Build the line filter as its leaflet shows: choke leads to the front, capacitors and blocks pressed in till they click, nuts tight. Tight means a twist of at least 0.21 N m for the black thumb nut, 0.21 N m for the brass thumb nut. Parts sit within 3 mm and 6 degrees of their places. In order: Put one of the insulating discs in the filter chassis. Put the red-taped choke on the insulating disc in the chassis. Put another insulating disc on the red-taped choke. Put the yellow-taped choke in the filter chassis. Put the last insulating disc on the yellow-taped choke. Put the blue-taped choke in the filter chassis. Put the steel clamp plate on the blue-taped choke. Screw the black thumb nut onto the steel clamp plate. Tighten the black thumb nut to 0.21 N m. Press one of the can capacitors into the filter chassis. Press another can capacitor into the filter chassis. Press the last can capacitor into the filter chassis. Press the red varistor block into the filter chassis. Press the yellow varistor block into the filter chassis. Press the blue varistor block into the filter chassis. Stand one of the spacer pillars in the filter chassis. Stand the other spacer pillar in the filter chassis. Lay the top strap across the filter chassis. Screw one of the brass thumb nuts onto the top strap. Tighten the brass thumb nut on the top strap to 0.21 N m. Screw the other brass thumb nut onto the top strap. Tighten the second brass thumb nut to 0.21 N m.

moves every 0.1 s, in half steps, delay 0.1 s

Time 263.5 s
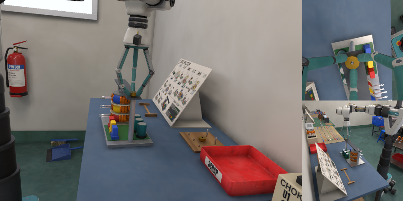C516 R488545433500600501411500545021t500482699i514508698m487510699e462475348

Rt500501500i500499500m500501500
Rt500499500i501500500m499501500
R497496499t500498500i501500500m498500500
R498488501499498498500t500498500i501501500m498499500
R503474501499490498500t500497500i502501500m498500500
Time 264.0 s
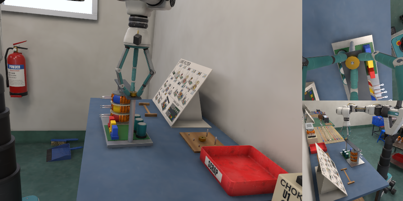C516 R488545433500600501411500545026t500480699i517509699m485512699e462475348

R511464502500474500500t500491500i508505500m490503500
R522460504500454500500t500486500i512508500m485506500
R531462506500432500500t500483500i515509500m483508500
R537466508500418500500t500483500i515509500m485508500
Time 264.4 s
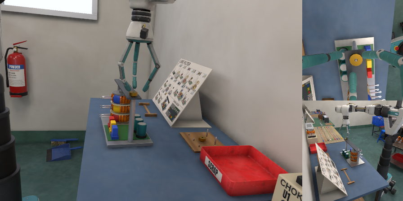C516 R491540433500600501404500529051t500468699i527515699m472517699e463474349

R543472509500408500500i511506500
R550476512500404500500
R555486513500402500500e517496525
R563500517499402498500e521498530
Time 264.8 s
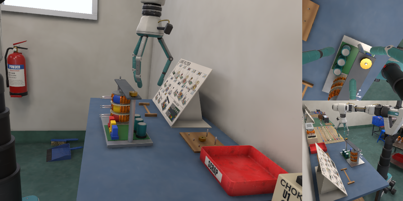C516 R499535434499600501402499478078t500454699i540522699m461523699e465473352

R571520519501402497500e521500530
R583538521501402497500
R592552521502402499500
R600562525502402499500
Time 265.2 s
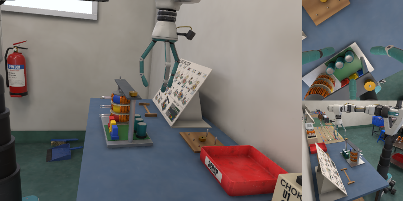C516 R512539437499600500429500429079t500454699i540522699m461523699e469473358

R600570525501402497500
R599576526501400497500
R594578523501400497500
R590584518501402497500
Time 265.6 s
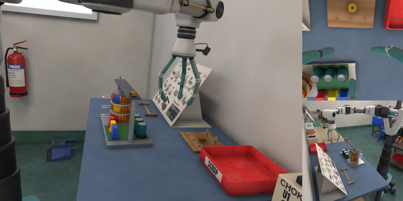C516 R529551441498600500478500402079t500454699i540522699m461523699e475477369

R589588516501402497500
R590590518501402497500
R588590522501404497500
R582588523501408497500
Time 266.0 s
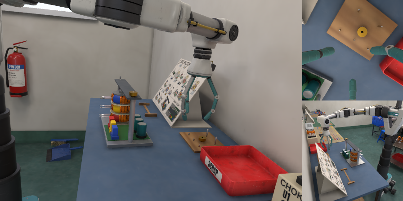C516 R544566444498600500534500406079t500454699i540522699m461523699e479483382

R564582522501426497500
R540572516501450497500
R517554510501474497500
R505530507501488497500
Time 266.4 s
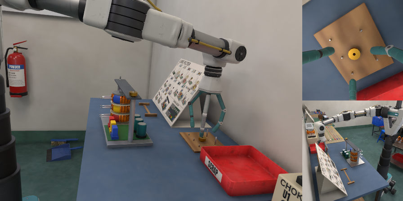C516 R555580447498600499567501426079t500454699i540522699m461523699e482490398

hold
hold
hold
hold
R497506499t500503500i498499500m502498500
